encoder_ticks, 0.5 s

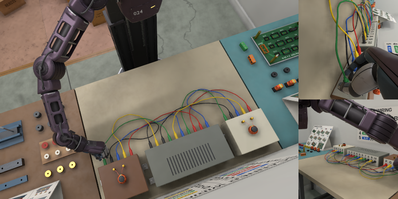R joints 34 60 -51 56 -46 49 38, 515 -399 40, 61 -6 -79, 9 100 0, 8, tips 13 24 105, 13 54 105, 6 37 62, -9 34 55, -19 33 49. Torso joints 731. Base. Camera 696 -214 965, -34 11 -93, 42 91 -5
2429,2725,1464,2683,1524,2600,2475,8,13,24,105,13,54,105,6,37,62,-9,34,55,-19,33,49,731,0,0,2048

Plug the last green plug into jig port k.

2411,2773,1464,2763,1529,2573,2510,8,13,24,105,13,54,106,6,37,62,-9,34,55,-18,33,49,731,0,0,2048
